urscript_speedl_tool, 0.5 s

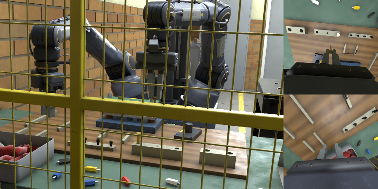R -268 271 1025, 1 100 0, 71 0 -70, 26. L 46 200 990, 0 100 0, -97 0 25, 10. Base. Camera 376, 1 20 98, 100 -4 0

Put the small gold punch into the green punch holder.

speedl(in_tool([0.000, 0.000, 0.000, 0.00, 0.00, 0.00]), a=5) # right
rq_move(195) # right
speedl(in_tool([-0.199, 0.093, -0.065, 0.00, 0.00, 0.00]), a=5) # left
rq_move(255) # left
set_base([0.000, 0.000, 0.000])
